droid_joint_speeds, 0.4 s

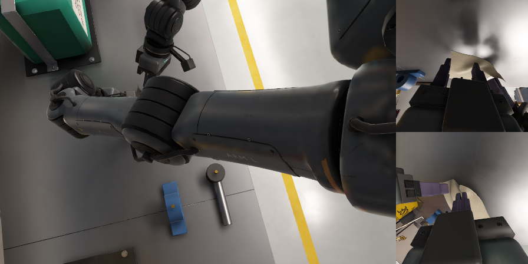R joints -8 9 -19 83 -38 -41 75, 357 -46 46, 22 49 -84, -30 -79 -53, 2. L joints 38 -12 -20 14 -41 -73 53, 399 41 32, -42 3 -91, -11 -99 2, 52. Torso joints 735. Base. Camera 228 302 875, -1 -28 -96, -100 -4 2

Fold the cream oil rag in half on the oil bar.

[0.00, 0.00, 0.00, 0.00, 0.00, 0.00, 0.00, 0.94, -0.01, -0.05, 0.00, -0.02, 0.28, -0.07, -0.34, 0.45, 0.001, 0.000, 0.000, 0.000]
